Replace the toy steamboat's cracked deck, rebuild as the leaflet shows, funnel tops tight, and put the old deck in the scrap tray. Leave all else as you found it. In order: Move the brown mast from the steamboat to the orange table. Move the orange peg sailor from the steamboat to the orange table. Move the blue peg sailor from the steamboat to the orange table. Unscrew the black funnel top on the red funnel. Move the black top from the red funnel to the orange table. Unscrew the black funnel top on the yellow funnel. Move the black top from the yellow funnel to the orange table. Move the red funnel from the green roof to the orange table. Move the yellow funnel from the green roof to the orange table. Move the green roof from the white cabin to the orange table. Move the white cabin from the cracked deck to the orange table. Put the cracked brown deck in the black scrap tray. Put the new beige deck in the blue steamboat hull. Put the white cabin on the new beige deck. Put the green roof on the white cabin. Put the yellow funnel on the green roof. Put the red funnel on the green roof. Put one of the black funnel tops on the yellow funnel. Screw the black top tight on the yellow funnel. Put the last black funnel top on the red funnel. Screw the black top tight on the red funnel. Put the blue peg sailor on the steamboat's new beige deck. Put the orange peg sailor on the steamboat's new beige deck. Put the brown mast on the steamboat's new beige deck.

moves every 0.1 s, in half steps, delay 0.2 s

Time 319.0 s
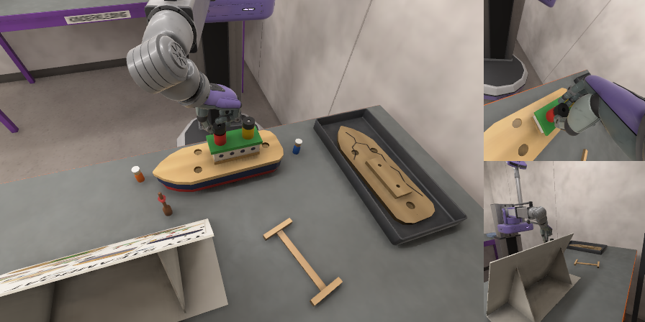C552 R487602354500600500572500570025t515528622i524566623m506569623r492531578l482532570e471552357

Rt500506499i499496499m500497499r500499499l501500499
Rt500507499m500496499r500499496l501499496
hold
Rt500506498i499496499m500497499r500499496l501499496
R500498502500506500500t500507498i499495499r500499496l501499496
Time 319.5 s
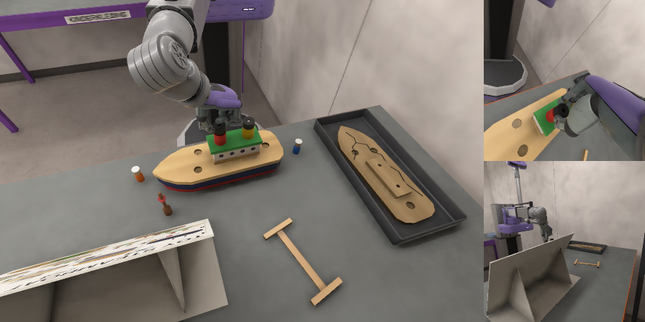C552 R487602354500600500572500570023t515529622i524565623m506568623r492531576l482532568e471552357

R500498502500544500500t500509497i499494499m500496498r500499496
R500498502498586500500m500496499r500499496l501500496
R500498502498612500500r500499496l501500496
R500498502498618498500t501509498i499493499m500495499r500499496l501500496
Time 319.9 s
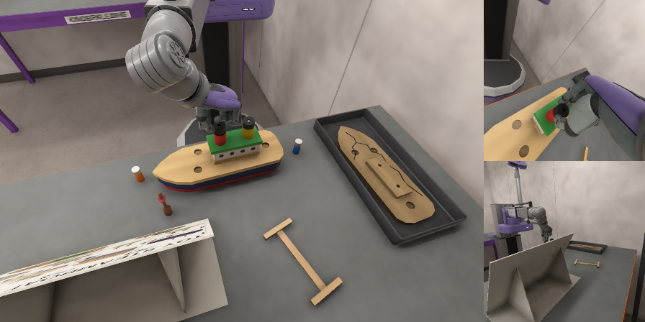C552 R487602354499600500584500555022t515529621i524565623m506567622r492530572l483531563e466552363

R500498502498618498500t502511497m500494498r500499496l501500497
R500498502498618500500t502512496i498492498r500499496l500500498
R500500500498618500500r500500496l500500498
R500500500498618500500
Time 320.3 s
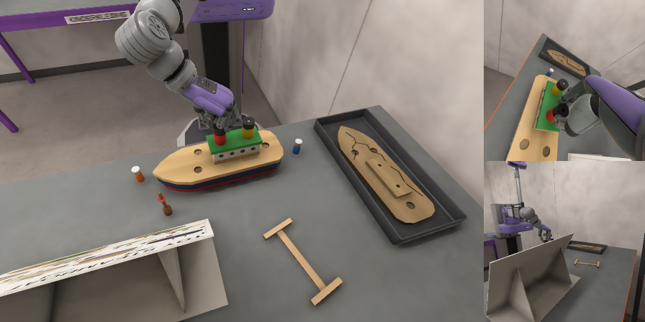C552 R488602355500600501597500478021t515529622i524564623m507567623r492528568l484531559e463551385

R500500500498618502500r500500497
R498500500498618502500
R498500500498616502500
R498500502498618502500
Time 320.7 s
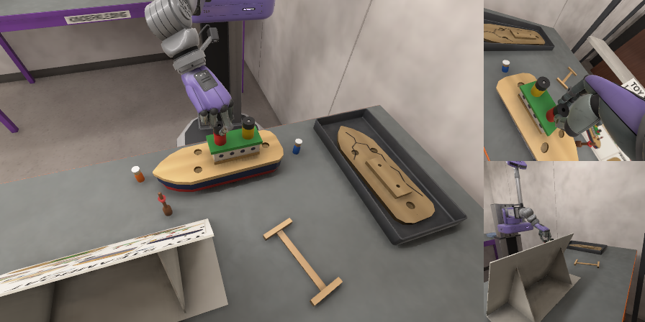C552 R488603354500600501550501414021t516530621i524564623m507567623r492528565l483531557e473551403

R498500500500618502500
R498500500500618502500
R498500500500620502500
R496498499500620502500
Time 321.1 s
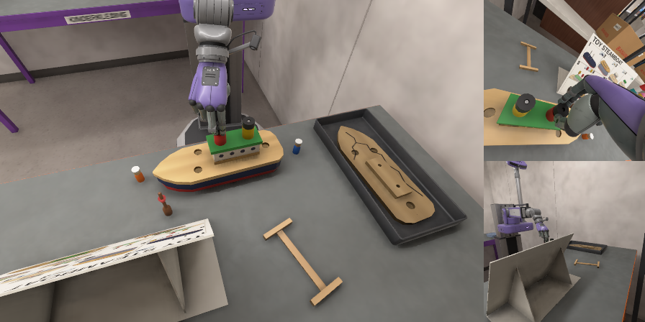C552 R488603354501600501473501404021t516530621i524565623m507567622r492528565l483531557e491551406

R496498499500620502500
R496500501500618502500t499512496i499492498m499494498r499501498
R496500501502618502500
R496500501502618500500
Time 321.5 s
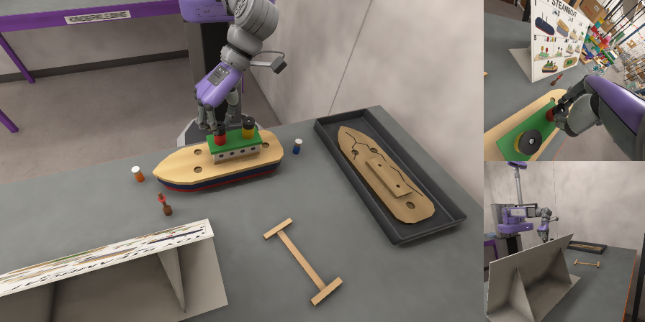C552 R488603354501600499411500455021t516529621i524564623m507567622r492528564l483531557e506552392

R498500502502618500500
R497498504502612498500t500510497i499495499m500496499r500500499
R497498504502576498500t500503500i500498500m500499500
R497498504502534498500t500499500i500501500m500501500r500499500
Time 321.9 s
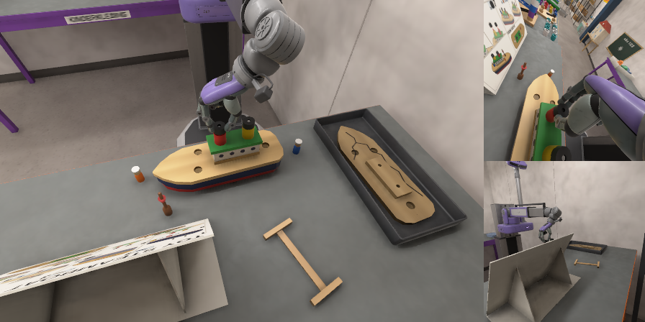C552 R488603354500600499406500534021t515529621i524564623m506566622r492529564l483531556e509552371

R497498504502504500500r499500500
R498500502502486500500i500501500m500501500r500500499
R500500502500458500500t500500499i500501500m500502500r500501499
R500500502500432498500t500498500i500503500m500503500
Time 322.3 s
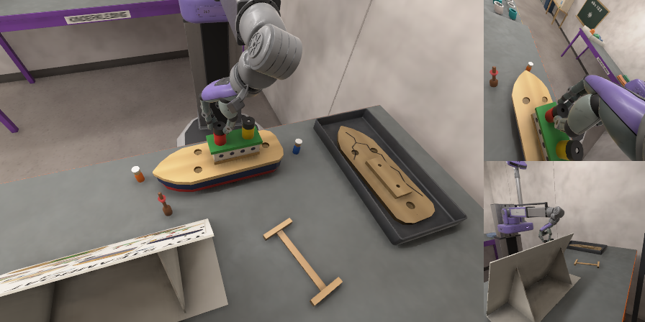C552 R488602354499600500416500554025t515527622i524565623m506567622r492528565l483531556e508552367

R500498502500406500500t500495500i500507500m500505500r500500503l500500502
R498498502498390500500t499494500r500499505l500500508
R498498502498378500500t500496500i499505500r499501509l500500507
R497496504498378500500t500499500l500501510
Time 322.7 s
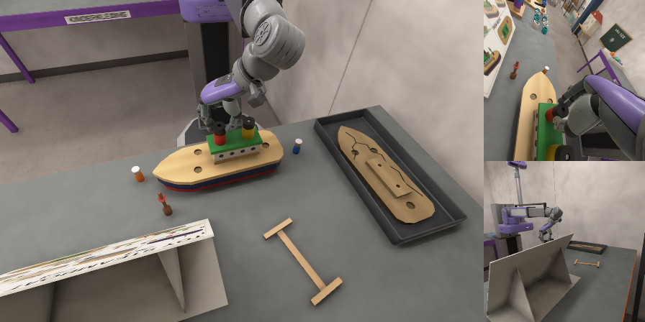C552 R488603354500600501400500507032t515524621i524570623m506571622r492528566l483530557e509552382

R499496504498378500500m500501500
R499498504498376500500r500501503
R498498502496376499500r500501503l500502504
R496496501496378497500r500501502l500501502
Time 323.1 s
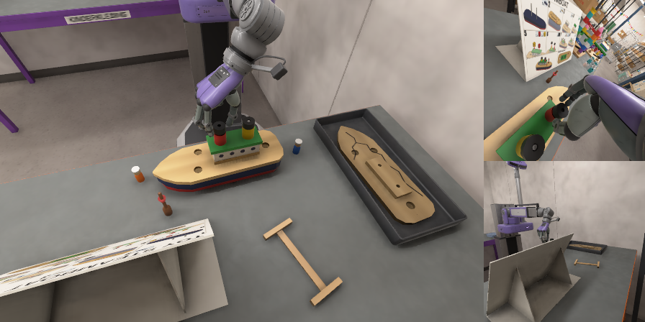C552 R488603354500600502428501431037t515521621i523573623m506573623r491530575l482531567e498552402

R496496501496380497500l500501502
R498496500496380497500l500501502
R498496500498378498500
R496496499498378498500
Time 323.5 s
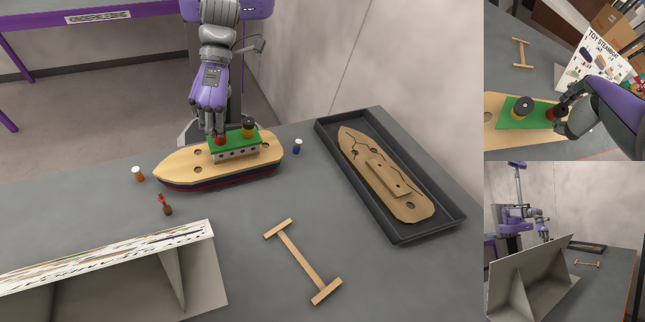C552 R488603354499600502503502400037t515522621i523573623m506574623r491531578l482532569e480552406

R496496499499378496500l500500501
R498496500499378496500
R498496498501378496500
R498498500500378498500t500501500i500499500m500499500
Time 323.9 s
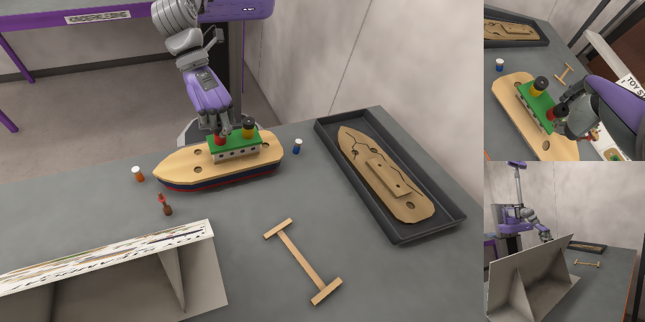C552 R488603354498600500576501434037t515522621i523573623m506574623r491531578l482532570e466552392

R498498500500378498500t500504500i500496500m500496500
R498498500502378498500
R498498498502378498500t500504500i500496500m500496500
R500498500502388498500t500503500i500496500m500496500
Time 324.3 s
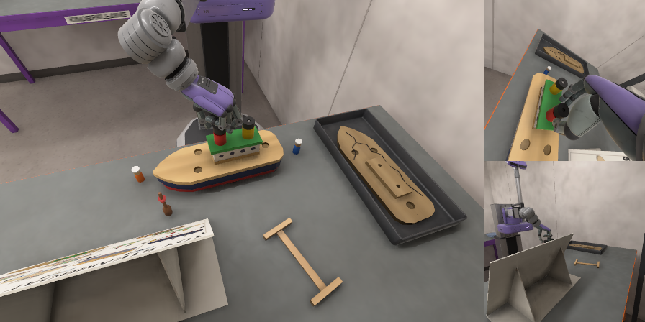C552 R488603354499600499599501513033t515524621i523571623m506571623r491531578l481532571e464552370

R500496500502424498500t500503500i500496500m500496500
Rt500503500i500496500m500496500
Rt500498500i500498500m500498500
Rt500503499i500497499l501500500
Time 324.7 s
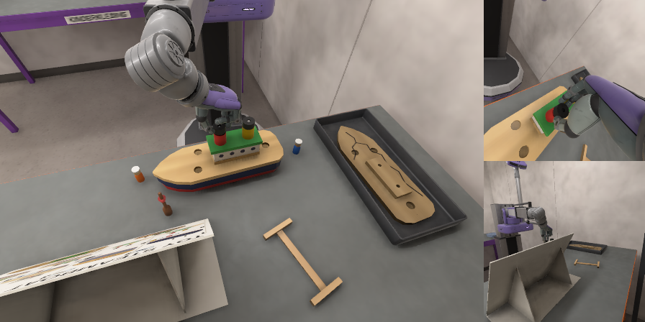C552 R488603354501600499572500569025t515527622i524567623m506567623r491531578l481532571e471552358

Rt500509498i499495499m500496499r500499496l501499497
R498498502500524502500t501513496i499493498m500494497l502499496
R498498502500566502500r500499496
R498498502500602500500t501512497i499492499m500493498r500499496l502500496
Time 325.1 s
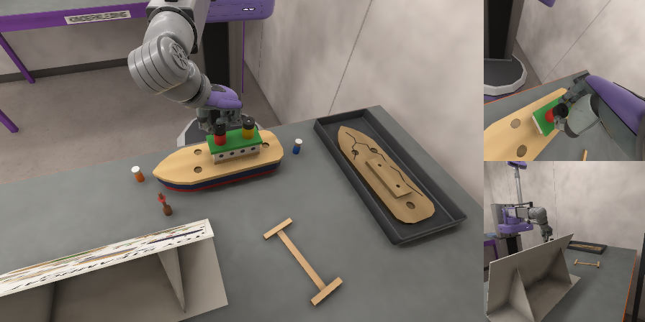C552 R488603354500600500575500566023t515528621i524566623m506566623r492530576l482531568e470552358

R498498502498616498500t502512497r500499496l502500496
R498498502498620498500r500499496
R498498502498620500500i499492498r500499496l501499496
R498498502498620500500
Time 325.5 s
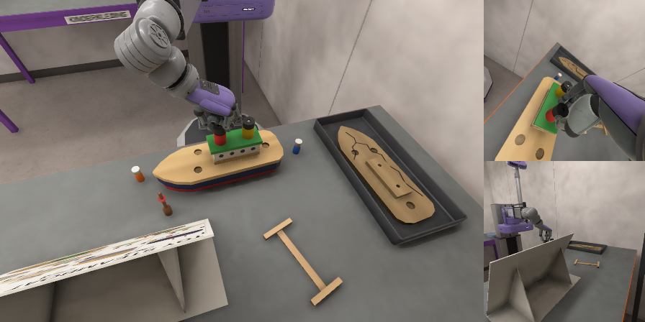C552 R488603354500600501600500498022t514529621i524566623m506566623r492529572l484531563e462552376

R498500502498620500500r500499496l500499496
R498500502498618500500r500499496
R498498502498620502500
R498498502498620502500t503512496r500500496l500501499
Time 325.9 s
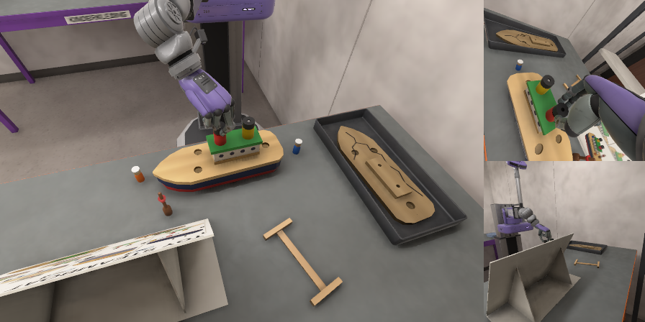C552 R488603354500600502567501426022t515529621i524566623m506565623r492528568l483530559e468552396

R498500502498618502500
R498500502498618502500
R498498502497618504500
R498498502497620504500
